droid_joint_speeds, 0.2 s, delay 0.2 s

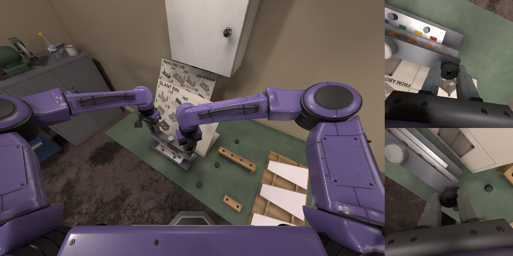R joints 111 15 67 103 -50 -83 -93, 421 14 156, 0 0 -100, 30 -95 0, 32. L joints 115 36 50 92 -47 -79 43, 544 202 138, 0 0 -100, 39 92 0, 31. Torso joints 787. Base. Head 0 52. Camera 125 0 676, 62 0 -79, 0 -100 0

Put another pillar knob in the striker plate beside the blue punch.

[-0.06, -0.02, -0.05, -0.01, -0.09, 0.07, -0.01, 1.00, 0.00, 0.00, 0.00, 0.00, 0.00, 0.00, 0.00, 0.77, 0.000, 0.000, 0.000, 0.00, 0.00, 0.00]
